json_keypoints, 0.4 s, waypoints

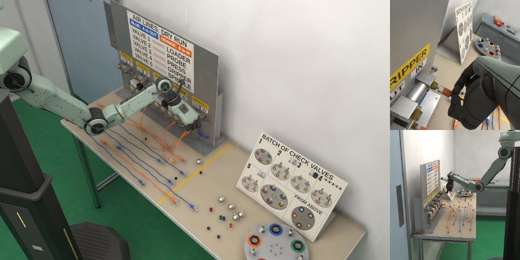R 441 -560 187, 21 -4 -98, -50 -87 -7, 0, tips 21 46 129, 26 62 131, 8 54 77, -13 50 69. Base. Camera -844 -903 1464, 69 18 -70, 25 -97 0
{"arm": {"points": [415.5, -555.2, 304.6, 445.9, -551.6, 188.1, 436.0, -568.9, 186.7], "thumb": [21.0, 46.0, 128.6], "index": [25.7, 62.5, 130.6], "middle": [8.3, 53.7, 76.9], "ring": [-13.2, 50.4, 68.8]}, "base": [0.0, 0.0, 0.000]}

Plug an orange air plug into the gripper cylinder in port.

{"arm": {"points": [429.5, -561.8, 306.6, 459.9, -558.3, 190.1, 450.1, -575.7, 188.7], "thumb": [23.0, 52.0, 125.6], "index": [26.7, 56.5, 127.6], "middle": [8.3, 52.7, 81.3], "ring": [-13.2, 49.6, 72.0]}, "base": [0.1, 0.0, 0.001]}
